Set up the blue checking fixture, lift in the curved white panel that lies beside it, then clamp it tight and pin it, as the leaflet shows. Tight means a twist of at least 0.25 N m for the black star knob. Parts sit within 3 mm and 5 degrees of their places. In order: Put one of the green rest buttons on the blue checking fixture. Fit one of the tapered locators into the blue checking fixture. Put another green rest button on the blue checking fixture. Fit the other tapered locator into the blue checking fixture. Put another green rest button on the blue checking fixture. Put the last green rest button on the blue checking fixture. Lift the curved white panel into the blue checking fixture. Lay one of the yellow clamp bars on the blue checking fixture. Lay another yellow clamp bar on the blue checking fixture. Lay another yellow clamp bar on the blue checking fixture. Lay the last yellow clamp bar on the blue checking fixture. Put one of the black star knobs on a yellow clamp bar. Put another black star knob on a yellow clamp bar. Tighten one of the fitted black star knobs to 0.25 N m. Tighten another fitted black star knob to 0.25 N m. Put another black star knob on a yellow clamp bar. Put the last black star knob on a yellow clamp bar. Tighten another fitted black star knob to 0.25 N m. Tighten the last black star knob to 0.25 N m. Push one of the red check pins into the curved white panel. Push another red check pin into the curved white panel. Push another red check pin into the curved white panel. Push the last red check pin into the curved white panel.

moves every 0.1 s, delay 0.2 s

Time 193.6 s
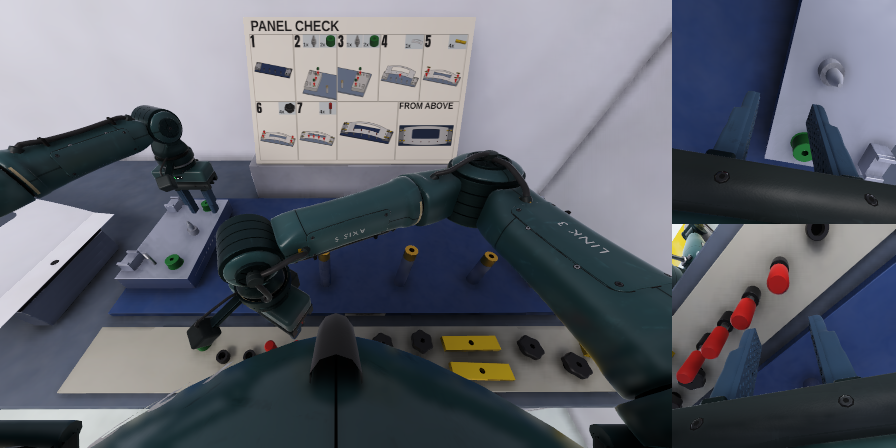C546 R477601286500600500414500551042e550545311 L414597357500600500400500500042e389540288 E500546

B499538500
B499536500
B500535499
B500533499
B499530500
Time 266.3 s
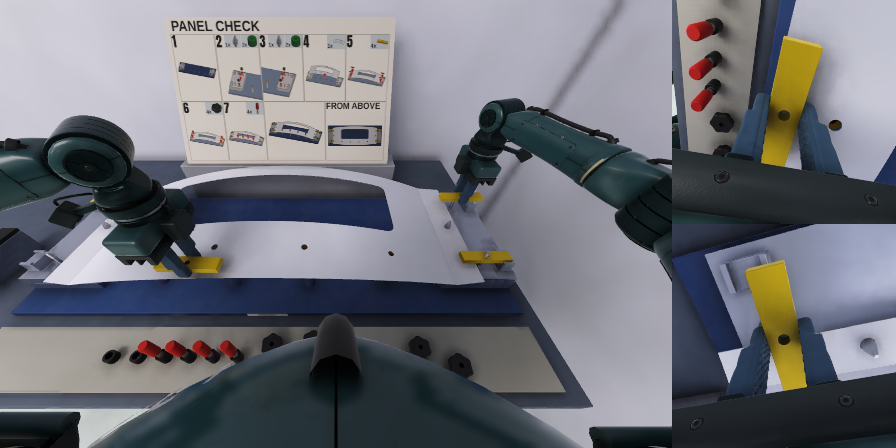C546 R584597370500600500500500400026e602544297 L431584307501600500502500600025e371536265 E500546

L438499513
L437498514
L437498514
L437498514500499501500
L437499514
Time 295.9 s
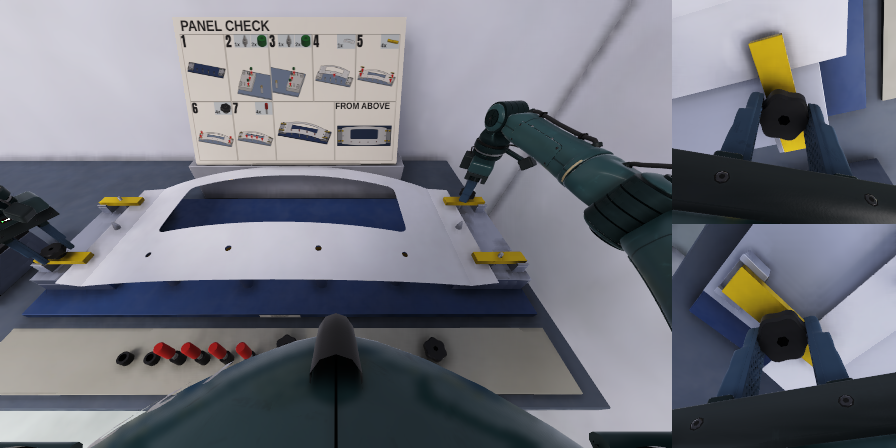C546 R590600376500600500440500420035e596547300 L344600324500600499448499414035e367541253 E500546

R500501496500538500500 L499500500502538499500
R500501495500552500500e505501497 L499500500502553499500
R500501495500559500500e505500497 L499500501502559499500
R499501495500561500500 L499500501502561499500
R498501495500560500500 L499500501502561499500
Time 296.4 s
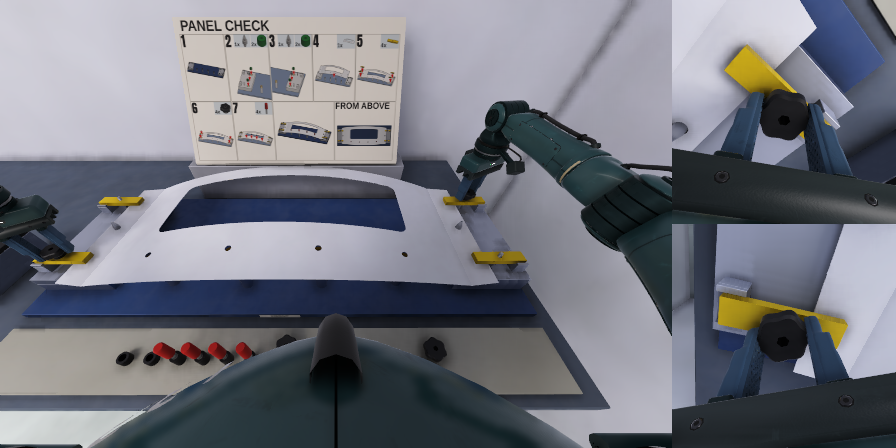C546 R590600376500600500406500465035e596547300 L344600324500600499411499455035e367541253 E500546

R498501494500560500500 L499500501502561498500
R497501494499560501500 L499500501502561498500
R496501495499560501500 L499500501502561498500
R496501495500560501500e503501499 L499500500501560499500
R495501496500560501500 L499500501501560499500
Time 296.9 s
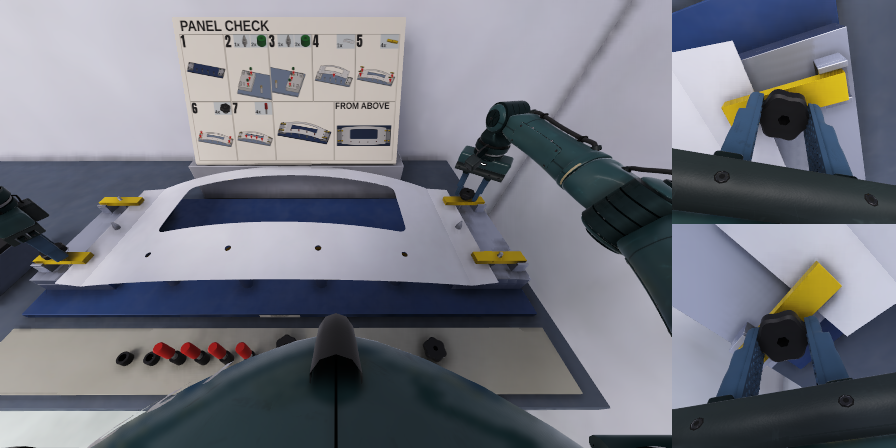C546 R591600376501600501434500576035e596549300 L344600324499600499426500568035e367541253 E500546

R495501496500560502500 L499500501501561499500e500498501
R495501497501559502500 L499500501501561499500
R495501498501559501500 L499500501501561499500
R495501498501560501500 L499500500501561499500
R495501499501560501500 L499500501501561499500
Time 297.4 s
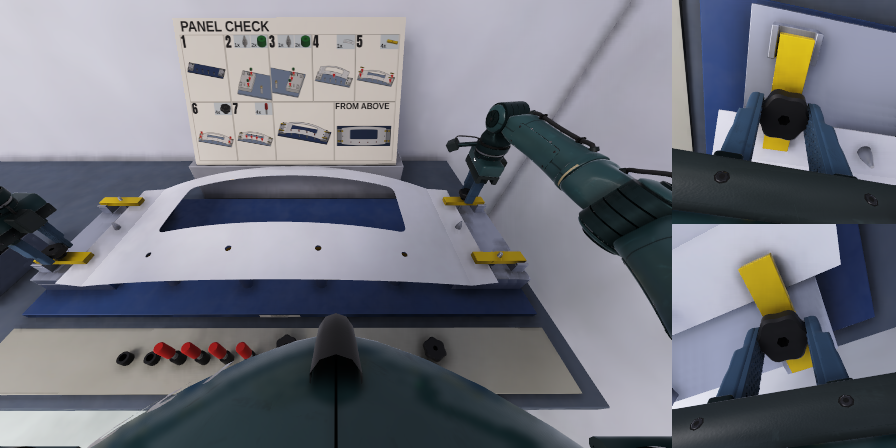C546 R591600375501600499537500593035e596549301 L344600324499600500526501597035e367541253 E500546

R496501499502554501500e504504498 L499500501501555499500
R496501500502533500500e504501498 L499500501501534499500
R497501500501512500500
hold
hold
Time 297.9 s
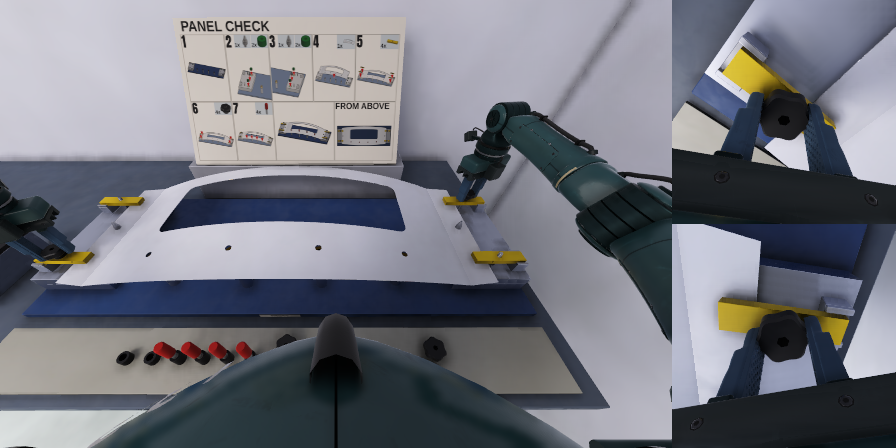C546 R591600375500600499594500535035e596550301 L344600324499600500589501546035e367542253 E500546

R500500500500500500500 L500500500500500500500
hold
hold
hold
R499500500500499500523 L499500500500500500523
hold
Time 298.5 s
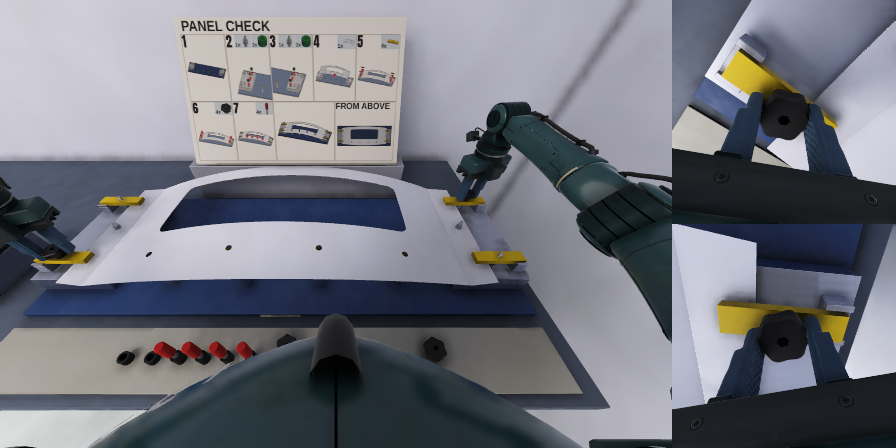C546 R591600375500600499595500532035e596550300 L344600324499600500590501545035e367541253 E500546

R500500500500500500500
hold
hold
hold
R499500500500497500500 L501501500500497500500
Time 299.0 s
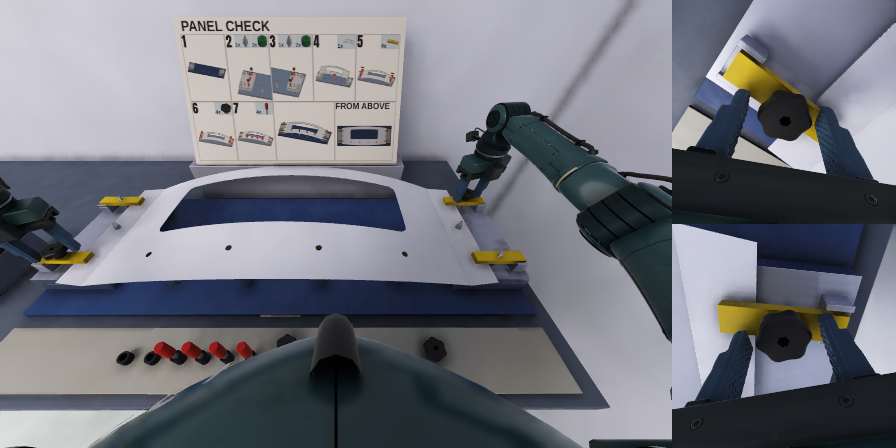C546 R591600375500600499595500532058e596550300 L344600324499600500590501545058e367541253 E500546

R498500501501477500500 L500500500500478499500
R498501501501454500500 L499500500500456499500
R499501500500443500500 L499500500500444499500
R499500500499441500500 L500500500500441500500
R499499500500440500500 L500500500499440500500
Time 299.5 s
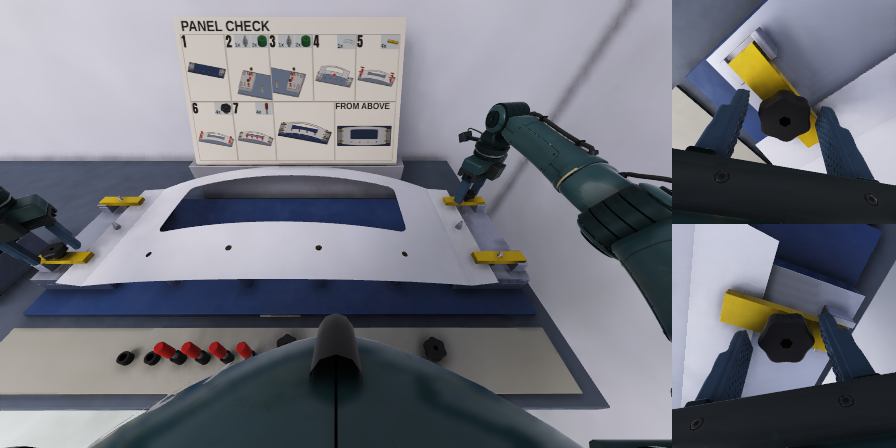C546 R590600375500600500572500570058e597550300 L344600324500600500563500577058e367542254 E500546

R500500500500440500500e503495499 L500500500499440500500
R501501500500440500500 L500500500500440499500
R500500500499440500500 L500500500500440500500
R500500500499440500500 L500500500499440500500
R500499500500440500500 L500500500499440499500e500498500
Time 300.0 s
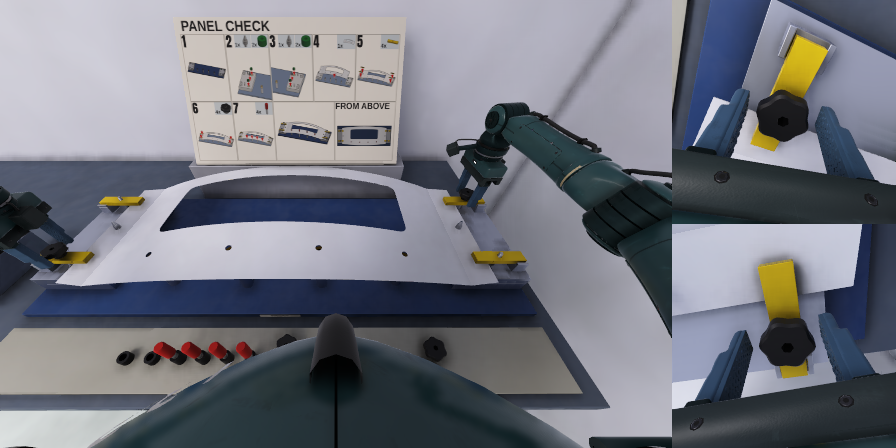C546 R590600375500600500482500598058e597549300 L344600324500600500471500596058e367542253 E500546

R500500500500440500500 L500500500500440499500
R500500500500440499500 L500499500500440500500
R500500500500440499500e501496501 L500500500499440500500
R500500500499440500500 L500500500499440499500
R500499500499440500500 L500500500499440499500
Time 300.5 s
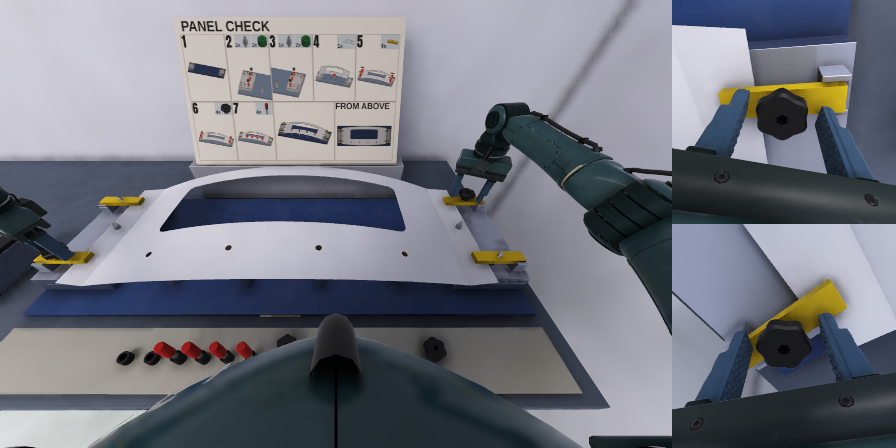C546 R590600375500600500405500530058e597548300 L344600324500600501402500519058e367542253 E500546

R500500500500441500500 L500500500499441499500
R500500500500440500500 L500500500499440500500
R500501500500440500500 L500500500500440500500
R500500500500440499500e502496500 L500500500500440500500
R500500500500440499500 L500500500500440500500e499497499
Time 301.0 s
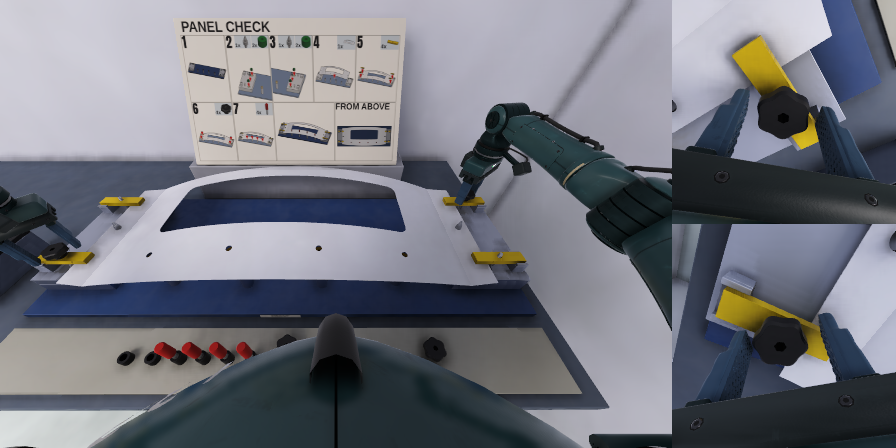C546 R590600375500600500437500422058e598548300 L344600324500600500447500415058e367543254 E500546

R500499500499440500500 L500500500499440499500
R500500500499440500500 L500500500500440499500
R500500500500440500500 L500501500499440500500
R500500500500443500500 L500500500499443500500
R500500500500462500500 L501500500500462500500
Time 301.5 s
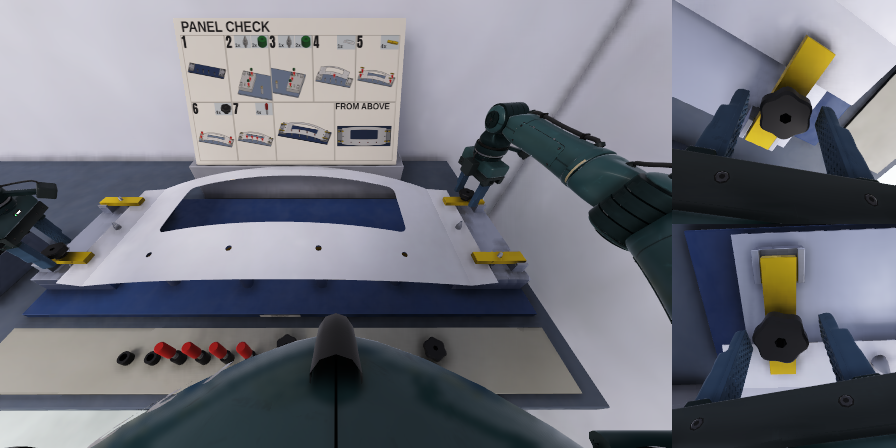C546 R590600375500600500530500405058e598546300 L344600324501600500541500409058e367542253 E500546

R500500500500485500460 L500500500500485500460
R501500500500497500460 L500500500500497500460
R500500500500500500460 L500500500500500500460
R499500500500501500460 L500500500500501500460
R500500500500501500461 L500500500500501500462
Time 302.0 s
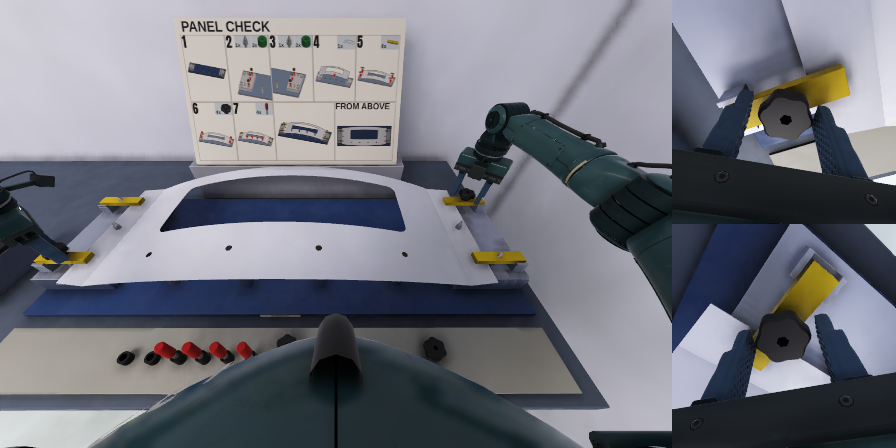C546 R590600375500600500577500436043e598546300 L344600324500600500583500445043e367542253 E500546

R500500500500500500500
R500500500500501500500
R500500500500507500500 L499500500500507500500
R500500500500515500500 L499500500500515500500
R500500500500519500500 L499500500501520500500
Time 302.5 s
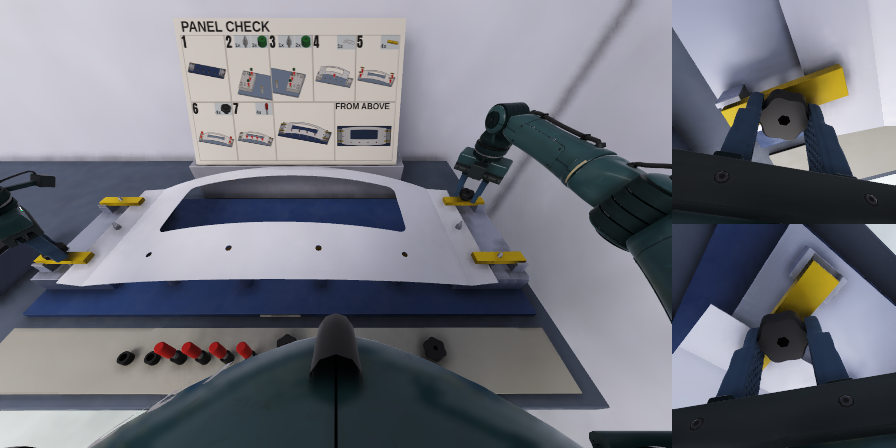C546 R590600375500600500574500432035e598546300 L344600324500600500581500442035e367542253 E500546

R500500500500520500500 L499500500501520500500
R500500500500520500500e501497499 L499500500501520500500
R501500500500522500500 L499500501501522500500
R501500499500534500500 L499500501501535500500
R501500499500549500500 L499500500501550500500e499496501
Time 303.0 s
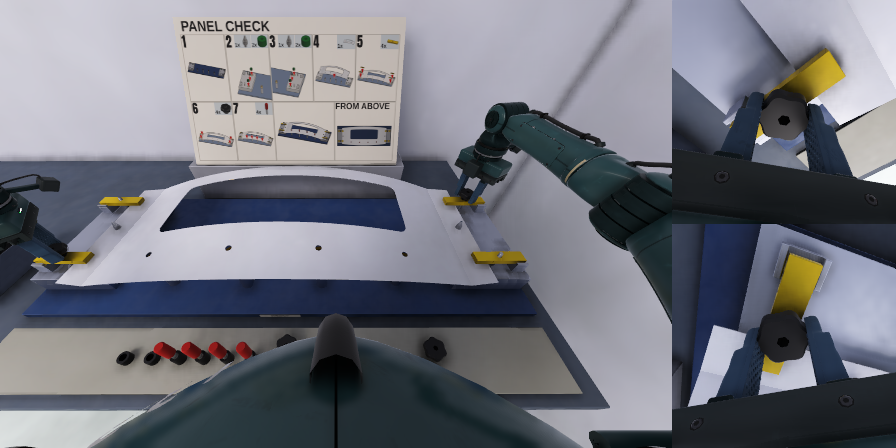C546 R590600375500600500548500412035e598546300 L344600324500600500559499419035e367542253 E500546

R501500499500558500500 L499500500502558500500
R501500498501560500500 L499500500502560500500
R501500498501560500500 L499500500502561500500
R501500497500560500500e502501498 L499500500502561500500
R500500497500560500500 L499500500502560500500
